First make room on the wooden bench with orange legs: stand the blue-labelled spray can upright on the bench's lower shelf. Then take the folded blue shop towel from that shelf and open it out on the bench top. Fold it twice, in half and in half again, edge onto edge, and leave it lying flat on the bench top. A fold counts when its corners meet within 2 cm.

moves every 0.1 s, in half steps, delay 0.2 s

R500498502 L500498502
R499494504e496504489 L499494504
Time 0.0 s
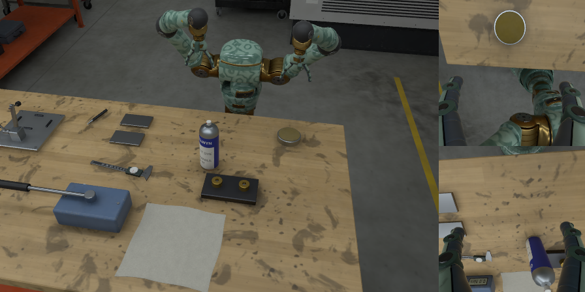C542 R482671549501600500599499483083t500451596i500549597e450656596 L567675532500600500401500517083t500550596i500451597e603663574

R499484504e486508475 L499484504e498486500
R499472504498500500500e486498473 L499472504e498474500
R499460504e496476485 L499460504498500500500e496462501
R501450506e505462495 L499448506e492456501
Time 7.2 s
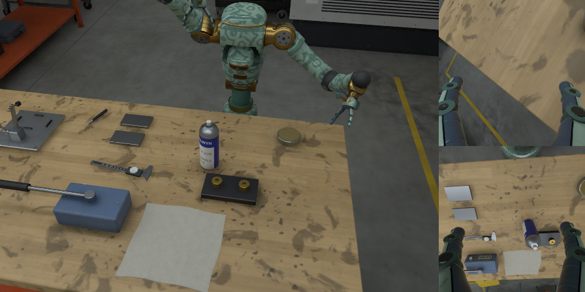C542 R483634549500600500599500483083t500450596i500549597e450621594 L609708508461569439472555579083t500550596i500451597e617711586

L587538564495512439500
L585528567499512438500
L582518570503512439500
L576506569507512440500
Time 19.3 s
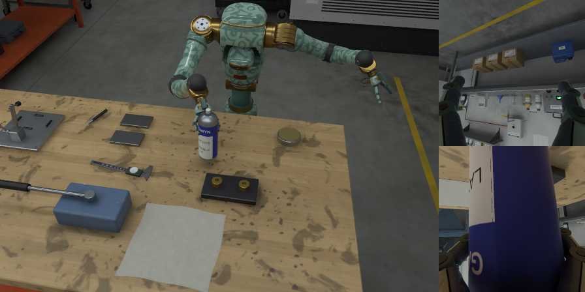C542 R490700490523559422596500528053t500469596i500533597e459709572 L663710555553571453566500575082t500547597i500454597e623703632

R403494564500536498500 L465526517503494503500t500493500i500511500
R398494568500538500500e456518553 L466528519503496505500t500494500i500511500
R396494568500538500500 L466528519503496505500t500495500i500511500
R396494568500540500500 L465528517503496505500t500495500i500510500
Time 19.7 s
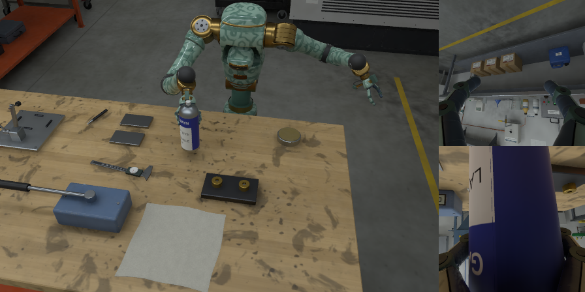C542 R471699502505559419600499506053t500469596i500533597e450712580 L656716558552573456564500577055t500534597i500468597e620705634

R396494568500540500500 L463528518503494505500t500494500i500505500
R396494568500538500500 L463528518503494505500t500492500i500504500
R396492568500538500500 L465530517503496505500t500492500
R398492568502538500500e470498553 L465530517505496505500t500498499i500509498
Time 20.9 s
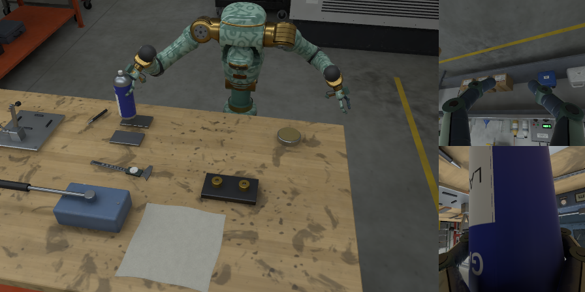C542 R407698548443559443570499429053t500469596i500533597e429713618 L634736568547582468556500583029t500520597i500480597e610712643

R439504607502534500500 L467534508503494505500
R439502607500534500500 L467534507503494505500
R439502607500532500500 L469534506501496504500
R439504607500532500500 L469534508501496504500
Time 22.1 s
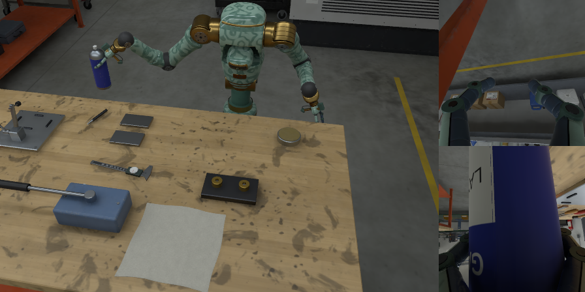C542 R367707611420559490512500401053t500469596i500533597e440721644 L611758572541588478547501588029t500520597i500480597e597722644

R503620503500484500500 L469534506501494506500
R505620503500482500500e551526505 L469534506503496505500
R505614503500484500500 L469532508503496503500
R504604501500486500500 L473530507501496504500
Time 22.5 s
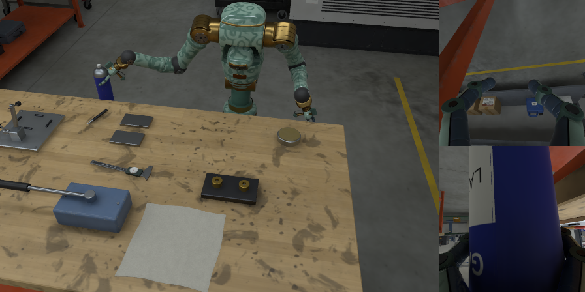C542 R366732613421559483521500402053t500469596i500533597e451728648 L604765573539590480543501590029t500520597i500480597e592725644

R504580501500488500500 L481522505501498504500
R503550503500492500500 L486516503
R502522501 L494508501500498502500
hold
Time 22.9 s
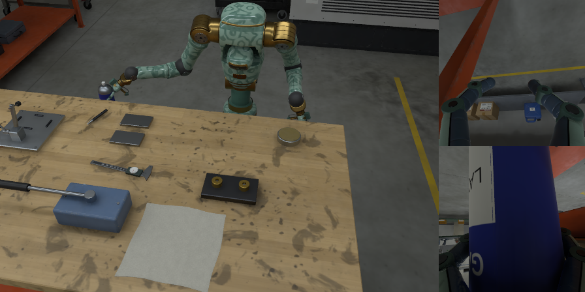C542 R366752614423559476530500404053t500469596i500533597e458731648 L599771574538591482541501591029t500520597i500480597e588727644

Rt500529493i500454479
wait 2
R502496501
R504496501 L504500499
R504496499 L506502499
hold
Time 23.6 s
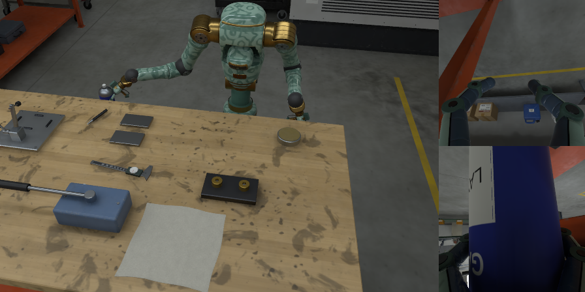C542 R366755614423559475531500405053t500469596i500533597e458731649 L598772574537591483540501591029t500520597i500480597e587728644

hold
hold
L502500501
R504500501 L502504501
R504508501e497506511 L502512501e502512500
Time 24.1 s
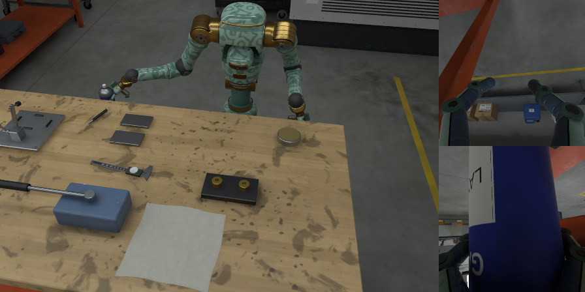C542 R366755614423559475531500405053t500469596i500533597e458731648 L598772574537591483540501591029t500520597i500480597e587728644

R502516501e494512516 L502520501e502522500
R500522502e494518516 L502526501e502528500
R502528500e495524514 L502532500e502532500
R502538500e495530512 L500540500e501538498
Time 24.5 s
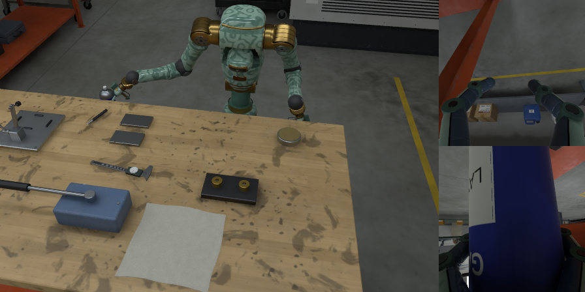C542 R367757614423559475531500405053t500469596i500533597e457732650 L598775574537591483540501591029t500520597i500480597e587730644

R502542500e494532510 L500546500e500540498
R502548501e496532509 L502552501502500500500e498540499
R502546501e498532507 L502550501e500538498
R502540501e498532507 L502546501e500536500
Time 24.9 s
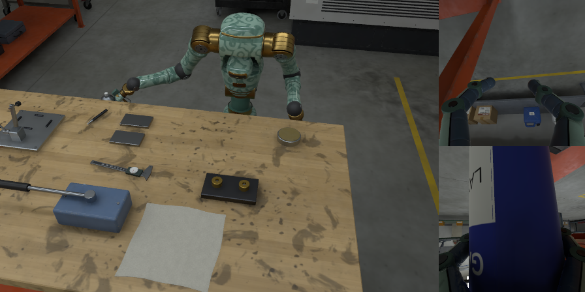C542 R367767613423559475531500405053t500469596i500533597e456738652 L598785574537591483540500591029t500520597i500480597e588737644

R502536501e498532507 L502542500e500536500
R502534501e498532507 L502536500e500536500
R502536500e497534505 L502536500e500536500
R502538500e497534505 L502542501e500536500
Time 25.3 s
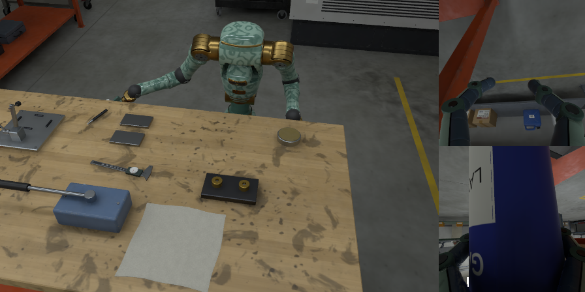C542 R367777614423559475531500405053t500469596i500533597e455746654 L598795574537591484540500591029t500520597i500480597e587746643

R502536501e497534505 L500542502e500536500
R502536501e497534505 L500540502e500536500
R502536501e497534505 L502540500e500536500
R502536501e497534505 L502540500e500536500
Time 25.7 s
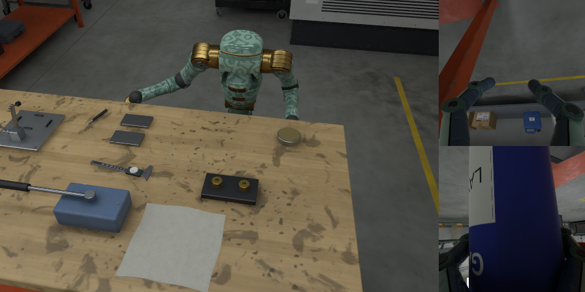C542 R367786614423559475531500405053t500469596i500533597e455753655 L598803574537591484540500591029t500520597i500480597e587753643

R502538501e497534503 L502542501e498536500
R502538500e499534502 L502542501e498536500
R502536501e497534503 L500540502e500536500
R502538501e497534503 L500542500e500536500
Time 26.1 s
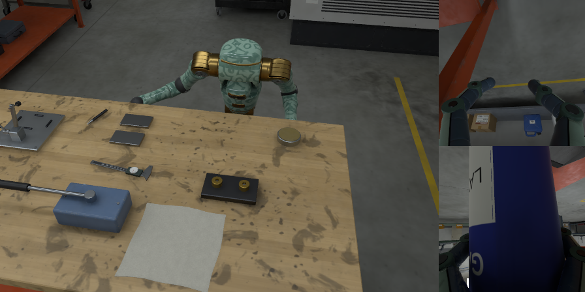C542 R367795614423559475531500405053t500469596i500533597e454760655 L598812574537591484540500591029t500520597i500480597e587761643

R502538501e497534503 L502542500e500536498
R502536500e497532503 L502540500e500536498
R502538500e497534503 L502542501e498536500
R502538501e499534502 L502540501e500536500
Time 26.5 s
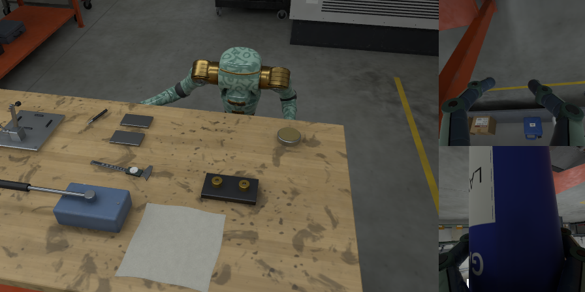C542 R367804614423559475531500405053t500469596i500533597e454768656 L598821574537591484540500591029t500520597i500480597e587769643

R502538501e499534502 L500542502e500536498
R502538500e498534500 L502544501e500536498
R502540500e498534500 L502544501e498536499
R502540501e498532500 L502542500e498536499
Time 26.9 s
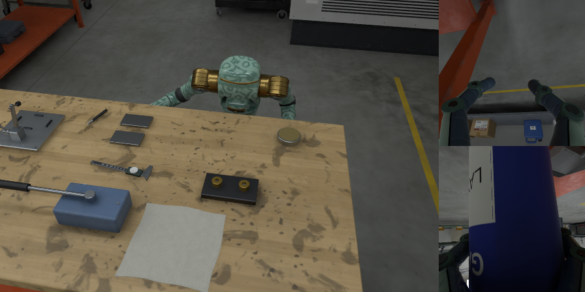C542 R367813614423559475531500405053t500469596i500533597e453775656 L598831574537591484540500591029t500520597i500480597e587777643

R500536502e497530503 L500538500e500534498
R500536502e496530501 L500540502e500534498
R502536501e498532500 L502542501e500534498
R502538501e498532500 L502542500e500534498
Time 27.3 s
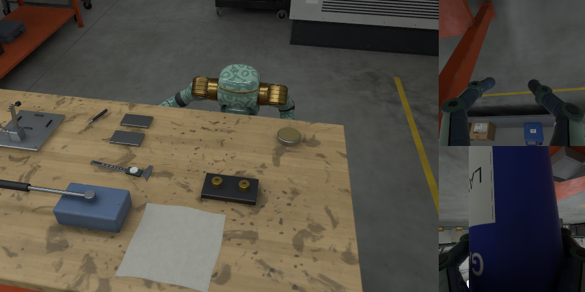C542 R367821614423559475531500405053t500469596i500533597e453782656 L598838574537591484540500591029t500520597i500480597e587785642

R502536501e498530500 L500540500e500534498
R502536501e498530500 L500540500e498534499
R502536500e496528501 L502540501e498532499
R502536500e496528501 L502538501e500532498
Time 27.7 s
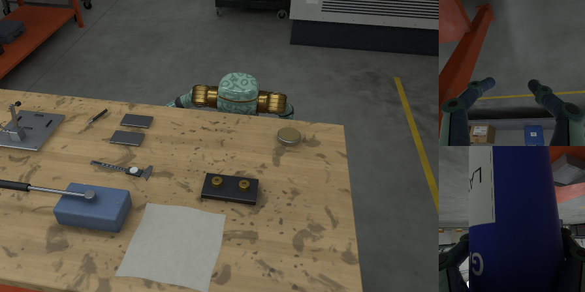C542 R367831614423559475531500405053t500469596i500533597e452789656 L598849574537591484540500591029t500520597i500480597e587792642

R502534501e496528501 L500538500e500532498
R500530502e497526503 L500534500e500530498
R500524500e497520503 L500528500e500526500
R502516500e497512503 L500520500e500518500
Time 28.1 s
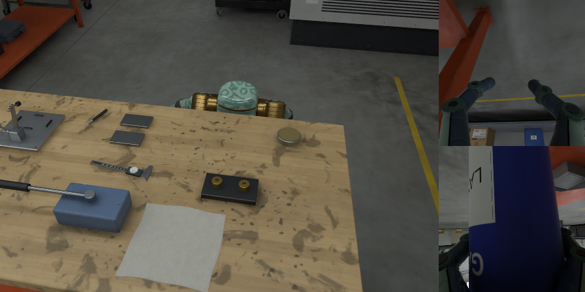C542 R367839614423559475531500405053t500469596i500533597e452796656 L598856574537591484540499592029t500520597i500480597e586799642

R502508501e497504503 L502512500498500500500e498510500
Re496500501 L502506500
hold
hold
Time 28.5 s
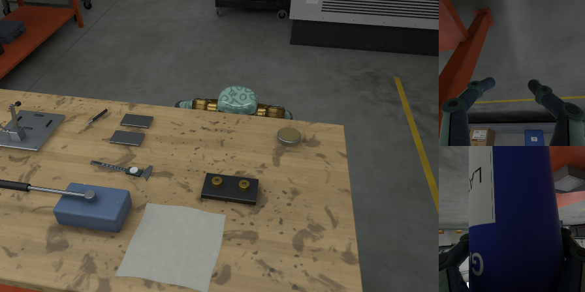C542 R367843614423559475531500405053t500469596i500533597e451799656 L598861574537591483540500591029t500520597i500480597e586803642

hold
R508502490498496500500 L494506493500508502500
R514508476498490500500 L486510485502516501500
R522516459500484500500 L472516472505526503500
R529522443500480500500 L463522460505536503500
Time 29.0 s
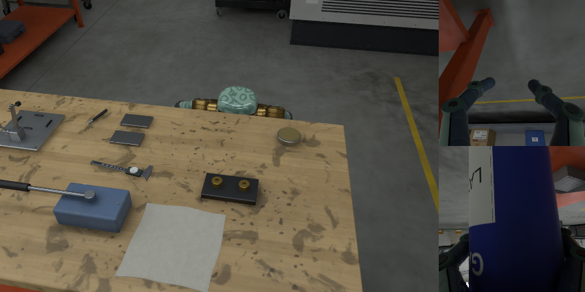C542 R367843613423559475531500405053t500469596i500533597e451799656 L598861574537591483541500591030t500520597i500480597e587804641

R534526433500478500500 L457526455505542505500
R535526429500476500500 L455526452505544505500
R535526429500474500500 L454526450505544505500
R537528428500474500500 L454526450506544507500
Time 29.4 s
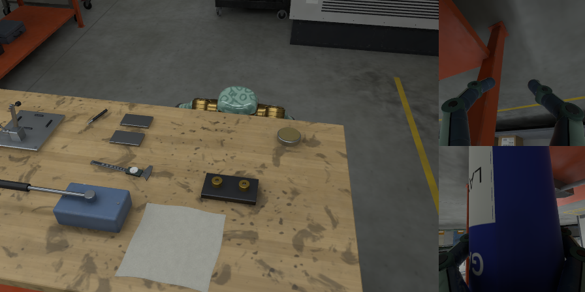C542 R373849601428559464544499410053t500469596i500533597e451802654 L590865565530593478563499577030t500520597i500480597e591808634

R537528428500474500500 L454528450506546507500
R537528428500474500500 L452528450505546505500
R538526430500474500500 L452524450505544505500
R542526431500476500500 L450522451503540503500
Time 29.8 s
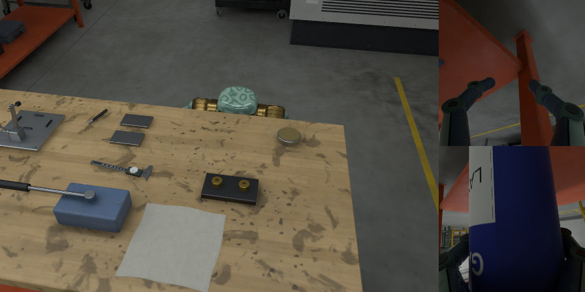C542 R381855585436559451561500420053t500470596i500533597e449806649 L580871554518595474585499552030t500520597i500480597e596814622

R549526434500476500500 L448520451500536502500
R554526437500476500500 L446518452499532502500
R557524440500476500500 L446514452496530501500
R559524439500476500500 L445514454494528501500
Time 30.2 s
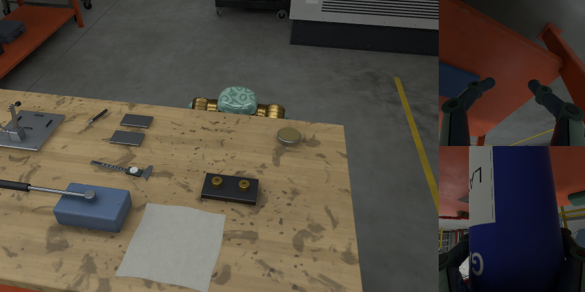C542 R389861572444559441573500431053t500469596i500533597e447810643 L570876545508596472596499527030t500520597i500480597e596820608

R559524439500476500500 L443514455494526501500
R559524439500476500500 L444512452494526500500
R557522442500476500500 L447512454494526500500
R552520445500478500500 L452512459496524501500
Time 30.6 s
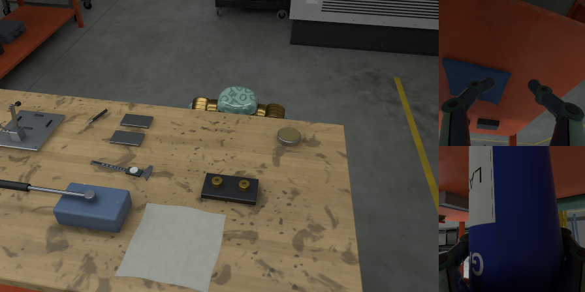C542 R403868556457559431585500447053t500469596i500533597e447814636 L557880533501595468600500503030t500520597i500480597e591824597

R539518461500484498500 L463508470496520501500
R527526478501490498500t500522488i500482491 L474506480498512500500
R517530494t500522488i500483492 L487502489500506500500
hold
